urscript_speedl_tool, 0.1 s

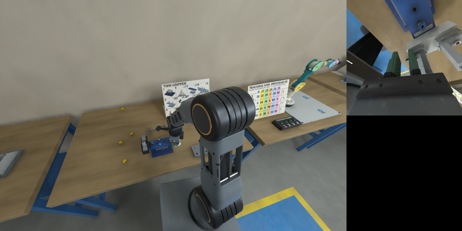R 10 617 373, 0 100 -1, 12 1 99, 21. Base. Head -10 46. Camera 763, 0 72 69, 100 0 0

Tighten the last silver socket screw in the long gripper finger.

speedl(in_tool([-0.011, -0.019, -0.010, 0.00, 0.00, 0.00]), a=5)
rq_move(196)
set_base([0.000, 0.000, 0.00])
set_head([0.00, 0.00])
